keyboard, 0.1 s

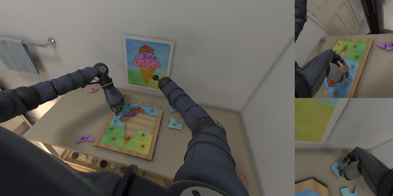R 178 608 608, 1 100 0, 81 0 58, 11, tips 15 28 124, 16 65 125, 6 44 74, -10 40 66, -21 39 59. L -151 582 508, 3 100 0, -62 2 79, 12, tips 15 -28 124, 15 -66 126, 6 -43 74, -10 -40 66, -21 -40 59. Base. Camera 656, 2 68 73, 100 -4 0

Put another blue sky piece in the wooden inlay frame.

R> x1 L> a1 w8 q4 x1
